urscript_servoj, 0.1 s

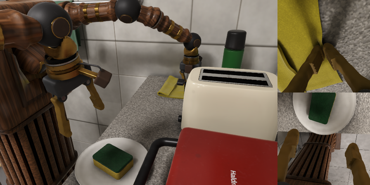R joints 107 48 80 119 104 77 -93, 399 -155 176, 0 17 -99, -30 -94 -16, 85. L joints 101 -3 -42 58 52 -58 46, 578 395 15, 1 0 -100, 100 -7 1, 1. Torso joints 386. Camera 663 -480 430, -32 83 -45, 94 34 -5
servoj([1.8697, 0.8405, 1.3930, 2.0788, 1.8120, 1.3498, -1.6313]) # right
rq_move(39) # right
servoj([1.7552, -0.0443, -0.7370, 1.0172, 0.9135, -1.0101, 0.7979]) # left
rq_move(254) # left
set_torso([0.386])

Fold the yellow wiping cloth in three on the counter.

servoj([1.8085, -0.0619, -0.7316, 1.1005, 0.9150, -0.9981, 0.7609]) # left
rq_move(255) # left
